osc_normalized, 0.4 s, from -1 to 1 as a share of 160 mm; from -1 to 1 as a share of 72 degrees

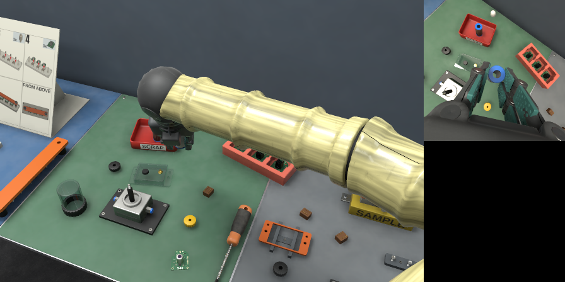R 802 -187 1011, 50 4 -87, 7 -100 0, 27. Camera 156 -339 1613, 72 9 -68, 12 -99 -1

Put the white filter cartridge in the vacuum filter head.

[-0.381, 0.493, -0.058, -0.001, -0.005, 0.079, 1.00]
